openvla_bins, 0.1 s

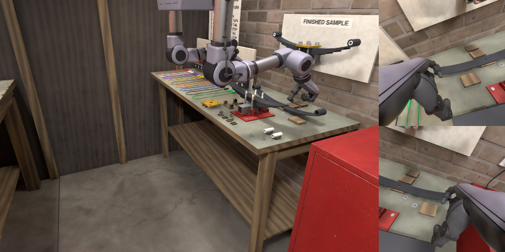R 481 -107 1122, -16 75 64, 96 -4 28, 35, tips 16 12 113, 24 81 114, 5 43 75, -11 40 66, -27 38 59. L 310 -270 1471, 9 99 13, -85 15 -51, 35, tips 16 -12 113, 24 -81 114, 5 -43 74, -11 -40 66, -27 -37 59. Base. Camera 1353, -1 -91 -41

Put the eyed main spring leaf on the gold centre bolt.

148 129 133 123 130 123 96 128 128 128 128 128 128 128 128 128 128 128 128 128 128 128 145 125 141 133 128 128 95 128 128 128 128 128 128 128 128 128 128 128 128 128 128 128 128 128 128
